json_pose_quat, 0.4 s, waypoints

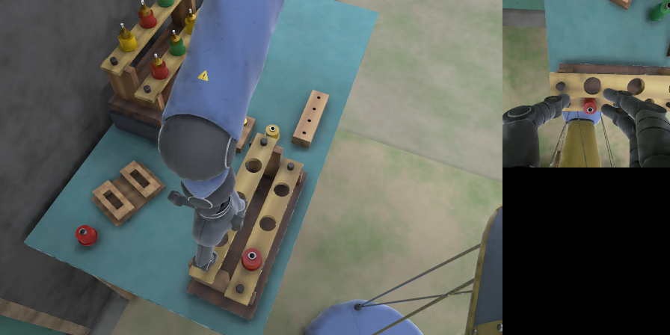R 579 25 222, 0 -3 -100, 2 -100 3, 55, tips 0 -40 176, 15 38 178, -15 38 178. Base. Camera 425 231 944, 20 -46 -86, -90 -43 2
{"arm": {"position": [0.579, 0.025, 0.222], "rotation": [0.015, 1.000, 0.012, 0.001], "gripper": 0.055, "thumb": [0.000, -0.040, 0.176], "index": [0.015, 0.038, 0.178], "middle": [-0.015, 0.038, 0.178]}, "base": [0.000, 0.000, 0.000]}

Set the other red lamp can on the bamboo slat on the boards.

{"arm": {"position": [0.732, 0.065, 0.188], "rotation": [0.009, 0.990, -0.141, -0.004]}}
